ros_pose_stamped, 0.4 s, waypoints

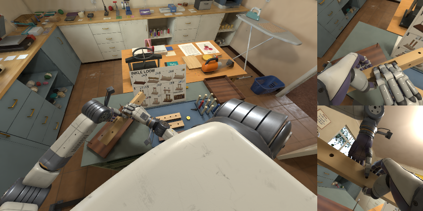R 471 -91 1063, 82 38 -43, 39 18 90, 44, tips 15 16 124, 21 75 125, 4 76 125, -12 76 122, -27 88 110. L 472 -63 1064, -20 -52 -83, -84 -34 42, 42, tips 15 -18 125, 21 -76 125, 4 -74 125, -12 -76 121, -27 -78 109. Base. Camera 107 -43 1609, 45 -34 -83, -61 -79 0
right_pose: {position: {x: 0.4715, y: -0.0906, z: 1.0625}, orientation: {x: 0.454, y: 0.712, z: 0.451, w: 0.290}}
right_gripper: {position: 0.0442}
right_thumb: {thumb_x: 0.0154, thumb_y: 0.0163, thumb_z: 0.1244}
right_index: {index_x: 0.0211, index_y: 0.0752, index_z: 0.1250}
right_middle: {middle_x: 0.0044, middle_y: 0.0758, middle_z: 0.1248}
right_ring: {ring_x: -0.0121, ring_y: 0.0759, ring_z: 0.1217}
right_little: {little_x: -0.0273, little_y: 0.0878, little_z: 0.1096}
left_pose: {position: {x: 0.4717, y: -0.0631, z: 1.0641}, orientation: {x: 0.817, y: -0.496, z: 0.053, w: 0.288}}
left_gripper: {position: 0.0420}
left_thumb: {thumb_x: 0.0150, thumb_y: -0.0181, thumb_z: 0.1245}
left_index: {index_x: 0.0210, index_y: -0.0759, index_z: 0.1254}
left_middle: {middle_x: 0.0042, middle_y: -0.0743, middle_z: 0.1254}
left_ring: {ring_x: -0.0125, ring_y: -0.0760, ring_z: 0.1213}
left_little: {little_x: -0.0272, little_y: -0.0778, little_z: 0.1091}
base: {forward: 0.0000, left: 0.0000, turn_left: 0.000}

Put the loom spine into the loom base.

right_pose: {position: {x: 0.4710, y: -0.0906, z: 1.0633}, orientation: {x: 0.454, y: 0.711, z: 0.452, w: 0.289}}
right_gripper: {position: 0.0295}
right_thumb: {thumb_x: 0.0188, thumb_y: 0.0493, thumb_z: 0.1153}
right_index: {index_x: 0.0209, index_y: 0.0596, index_z: 0.1220}
right_middle: {middle_x: 0.0040, middle_y: 0.0671, middle_z: 0.1226}
right_ring: {ring_x: -0.0117, ring_y: 0.0717, ring_z: 0.1212}
right_little: {little_x: -0.0273, little_y: 0.0872, little_z: 0.1101}
left_pose: {position: {x: 0.4714, y: -0.0630, z: 1.0643}, orientation: {x: 0.817, y: -0.496, z: 0.053, w: 0.288}}
left_gripper: {position: 0.0276}
left_thumb: {thumb_x: 0.0151, thumb_y: -0.0255, thumb_z: 0.1246}
left_index: {index_x: 0.0210, index_y: -0.0672, index_z: 0.1255}
left_middle: {middle_x: 0.0043, middle_y: -0.0665, middle_z: 0.1254}
left_ring: {ring_x: -0.0125, ring_y: -0.0689, ring_z: 0.1213}
left_little: {little_x: -0.0271, little_y: -0.0698, little_z: 0.1091}
base: {forward: 0.0000, left: 0.0001, turn_left: 0.000}
